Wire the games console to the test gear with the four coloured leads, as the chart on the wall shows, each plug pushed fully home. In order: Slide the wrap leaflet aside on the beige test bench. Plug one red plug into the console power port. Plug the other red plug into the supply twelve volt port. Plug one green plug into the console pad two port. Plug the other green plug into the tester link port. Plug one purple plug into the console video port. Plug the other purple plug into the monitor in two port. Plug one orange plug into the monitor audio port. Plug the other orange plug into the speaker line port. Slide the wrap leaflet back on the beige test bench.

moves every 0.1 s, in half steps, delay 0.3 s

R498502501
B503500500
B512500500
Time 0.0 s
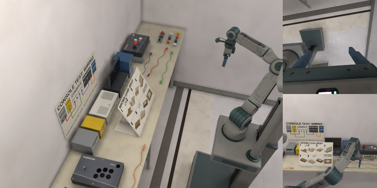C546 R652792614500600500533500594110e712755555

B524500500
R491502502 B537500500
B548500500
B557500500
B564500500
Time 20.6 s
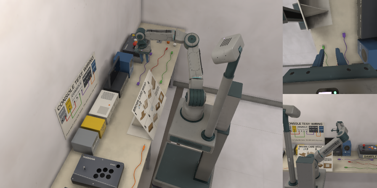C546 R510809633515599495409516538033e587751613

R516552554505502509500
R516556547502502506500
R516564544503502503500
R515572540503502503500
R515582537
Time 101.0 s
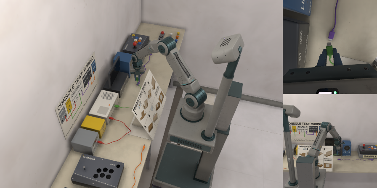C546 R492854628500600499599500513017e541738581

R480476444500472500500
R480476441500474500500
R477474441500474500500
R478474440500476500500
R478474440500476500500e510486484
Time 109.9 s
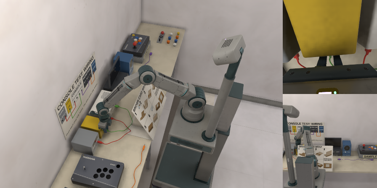C546 R442865512502600499528500596017e509756535

hold
R487504503
R491504502
R496502501
R499502498
R502502499
R503502497
hold
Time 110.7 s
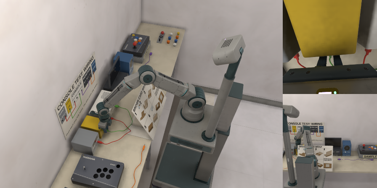C546 R442865512501600499528500596017e509755534

R506500498
hold
hold
R503500497
R502500499502500499519
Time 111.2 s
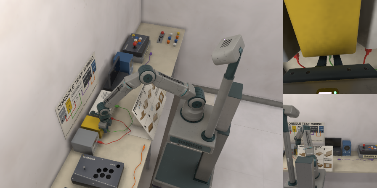C546 R442866512500600499528501596017e510754534

hold
hold
R497506503499500498500
hold
hold
R499502498
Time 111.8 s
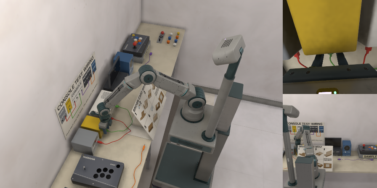C546 R443865512500600500528500596036e510754534

hold
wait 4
R497506503
hold
R497506503
hold
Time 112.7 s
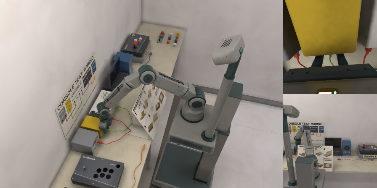C546 R443865512500600500528500596036e509755534

hold
R497494500
R497482500
R500464500
R501450502
R508442509500494500500
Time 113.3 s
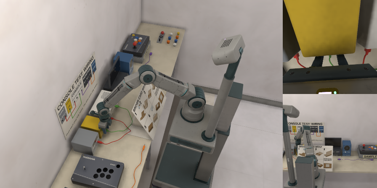C546 R442864512500600500528500596036e510754534

R518444524500488500500
R536454553500484500500
R550464578500480500500
R550478588500476500500e547458562
R542488588499474498500e540470560
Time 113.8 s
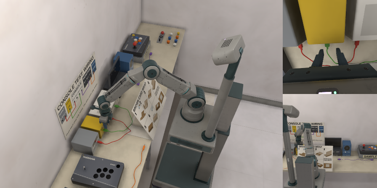C546 R446850517500600500521500598036e517744538

R534496584499472498500e532480554
R531496581502470499500e530482548
R530498579502468499500e530486548
R530498579500468500500
R528500581500468500500
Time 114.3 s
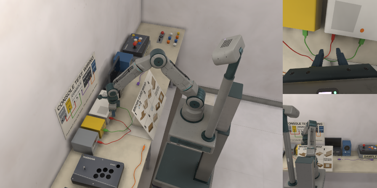C546 R457846539500600499498501600036e527736552

R527500579500468500500
R528500578500468497500
R528500578502468499500
R527498576500468500500
R529500575500468500500
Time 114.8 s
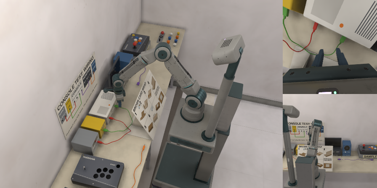C546 R464845557500600499472501596036e533734562

R532500572500470500500
R533500571502470499500
R531500575503468500500
R530504577500468500500
R530506577500468500500
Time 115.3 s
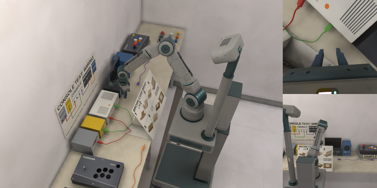C546 R472845578500600499447501585036e541733572

R533508577500468500500
R531510575500468500500
R531512575500470500500
R531516575501468502500e531524552
R533518574501468502500
